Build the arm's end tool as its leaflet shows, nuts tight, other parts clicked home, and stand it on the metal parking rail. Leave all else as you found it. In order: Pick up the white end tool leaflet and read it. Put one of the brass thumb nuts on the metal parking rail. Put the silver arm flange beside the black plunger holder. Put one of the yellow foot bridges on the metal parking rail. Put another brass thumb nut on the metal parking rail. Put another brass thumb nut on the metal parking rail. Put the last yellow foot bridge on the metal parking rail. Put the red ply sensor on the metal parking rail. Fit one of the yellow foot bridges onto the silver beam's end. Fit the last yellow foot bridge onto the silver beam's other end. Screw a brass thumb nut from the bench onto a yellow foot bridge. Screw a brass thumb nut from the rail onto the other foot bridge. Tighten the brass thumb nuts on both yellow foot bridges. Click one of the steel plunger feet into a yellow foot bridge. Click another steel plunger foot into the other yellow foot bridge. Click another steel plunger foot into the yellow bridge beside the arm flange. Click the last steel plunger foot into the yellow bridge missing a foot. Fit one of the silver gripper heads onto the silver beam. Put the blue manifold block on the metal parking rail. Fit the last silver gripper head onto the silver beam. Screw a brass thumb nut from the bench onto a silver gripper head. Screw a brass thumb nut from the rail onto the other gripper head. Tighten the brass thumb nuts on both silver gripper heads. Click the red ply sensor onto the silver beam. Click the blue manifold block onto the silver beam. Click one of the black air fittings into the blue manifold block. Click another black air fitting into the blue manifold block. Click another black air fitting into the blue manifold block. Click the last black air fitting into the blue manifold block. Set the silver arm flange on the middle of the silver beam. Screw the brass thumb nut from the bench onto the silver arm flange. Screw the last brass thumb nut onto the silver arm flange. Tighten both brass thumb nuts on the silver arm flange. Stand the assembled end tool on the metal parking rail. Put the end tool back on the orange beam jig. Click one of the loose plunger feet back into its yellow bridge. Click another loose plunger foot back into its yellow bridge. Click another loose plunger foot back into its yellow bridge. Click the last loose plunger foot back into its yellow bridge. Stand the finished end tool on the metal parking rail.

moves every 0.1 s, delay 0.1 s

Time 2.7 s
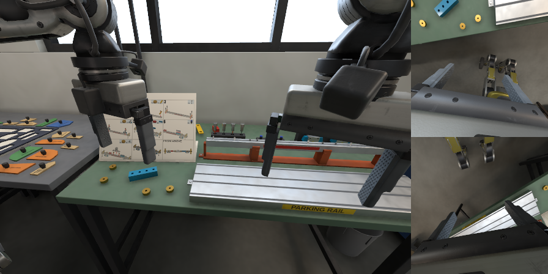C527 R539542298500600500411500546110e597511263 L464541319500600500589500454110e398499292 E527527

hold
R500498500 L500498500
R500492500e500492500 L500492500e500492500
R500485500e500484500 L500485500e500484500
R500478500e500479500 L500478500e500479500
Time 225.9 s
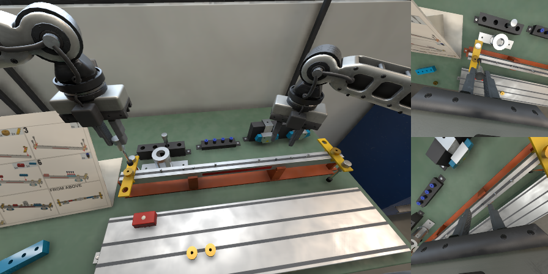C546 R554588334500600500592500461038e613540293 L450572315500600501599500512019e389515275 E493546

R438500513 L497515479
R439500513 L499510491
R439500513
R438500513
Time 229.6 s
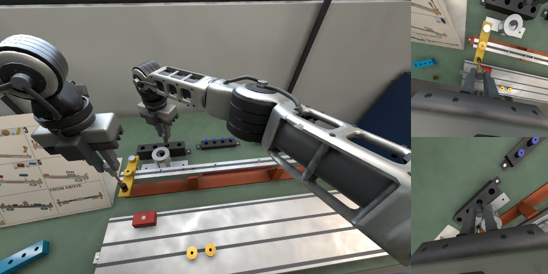C546 R465602353501600500592500461019e522543309 L448577304500600500599500513019e385518270 E493546

R501470499
R504466499
R510467500
R525475499
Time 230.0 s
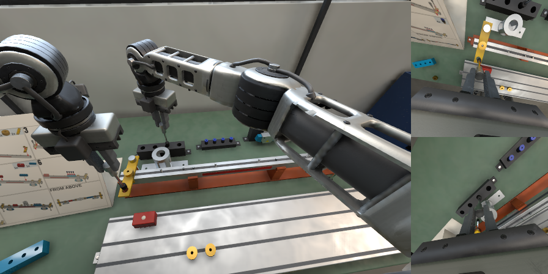C546 R467589353501600500592500461019e525537311 L448577304500600500599500513019e385518270 E493546

R540484498
R554492498
R561496497
R565498496
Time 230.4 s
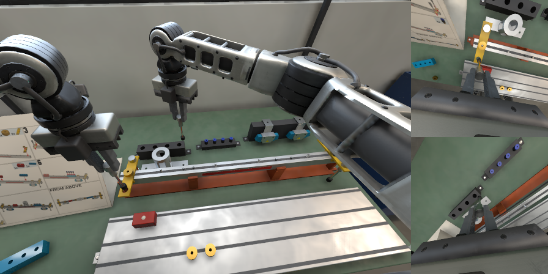C546 R485582353500600501592500461019e544536318 L448577304500600500599500513019e385518270 E493546

R565498497
R565497497499500500500
R565497497
R565498497
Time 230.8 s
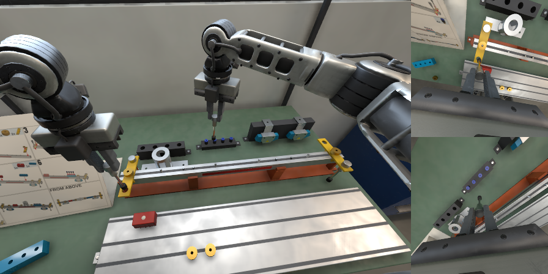C546 R512581351500600501592500461019e571537317 L448577304500600500599500513019e385518270 E493546

R564498497
R564498497
R564497497
R564497497
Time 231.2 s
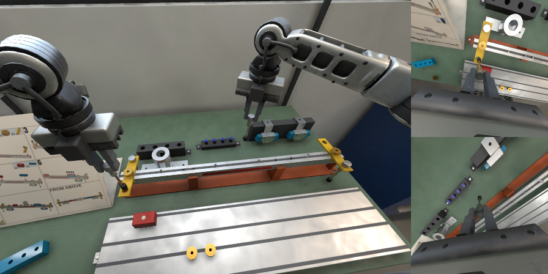C546 R540580350500600500592500461019e594538308 L448577304500600500599500513019e385518270 E493546

R564497497
R564497497
R564497497
R564497497
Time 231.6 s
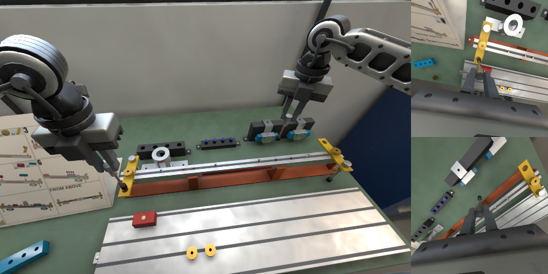C546 R567579349500600500592500461019e610537295 L448577304500600500599500513019e385518270 E493546

R563497497
R561497497
R556497498
R543498499
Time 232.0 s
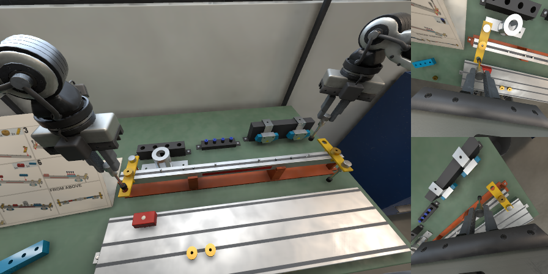C546 R594577348500600500592500461019e620535283 L448577304500600500599500513019e385518270 E493546

R528499499
R513499499
hold
hold
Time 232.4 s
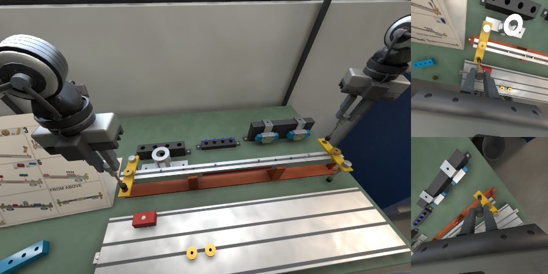C546 R604577347500600500592500461019e622535279 L448577304500600500599500513019e385518270 E493546

hold
R499502500 L499501500
R499504500 L498503499
R499506499501500500500 L498506499500500499500
R500508499 L498508500
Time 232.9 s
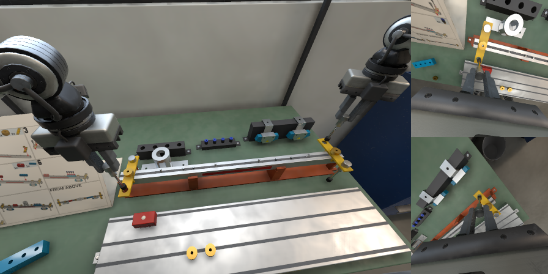C546 R604578347500600500592500461019e623535279 L448578304500600500599500513019e385518270 E493546

R500508499 L499508500
R500507500 L500507500
R500505501 L500505500
R500504500 L500504500
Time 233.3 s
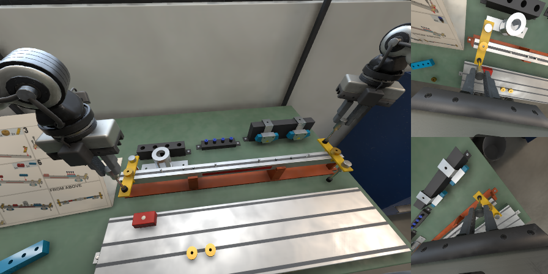C546 R604581347500600501592500461019e623535278 L448581304501600500599499513019e384520269 E493546

hold
hold
hold
R500504500 L500504500
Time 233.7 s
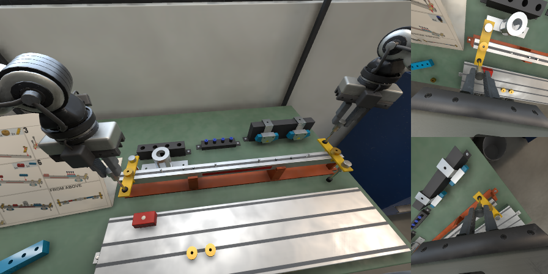C546 R604582347500600501592500461019e623536277 L448582304501600500599499513019e384520270 E493546

R500510500 L500510500
R500520500 L500520500
R500526500 L500526500e500509503
R500527500 L500526500e502508504
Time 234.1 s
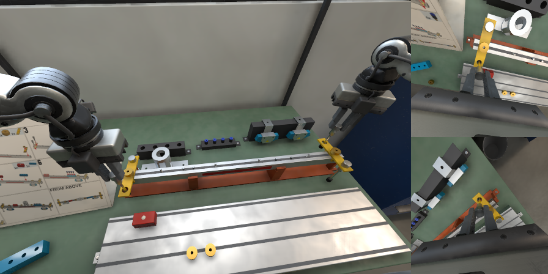C546 R604588347500600501592500461019e623537277 L448588304501600500599499512019e384522270 E493546

R500523500 L500523500e501508503
R500519500e500501500 L499519500e502507503
R500515500 L499515500
R500513500 L500513500
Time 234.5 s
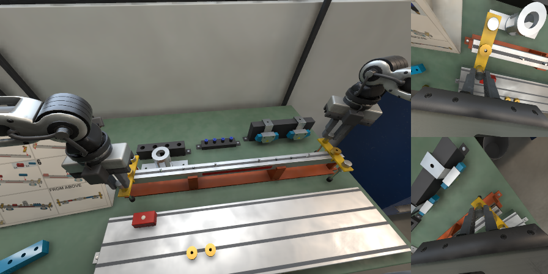C546 R604597347500600501592500461019e623538277 L447597304501600500599499513019e385526272 E493546

R500514500 L501513499
R500512500 L500512500
R500509500 L500510500
R500506500 L500506500
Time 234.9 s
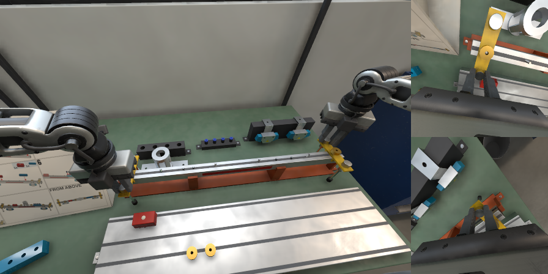C546 R604602347500600501592500461019e623539277 L448602303501600500599499513019e385528273 E493546

R500506500 L500505500
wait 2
R500504500 L500504500
R500503500 L500502500
R500501500 L500500500
R500499500 L500498500
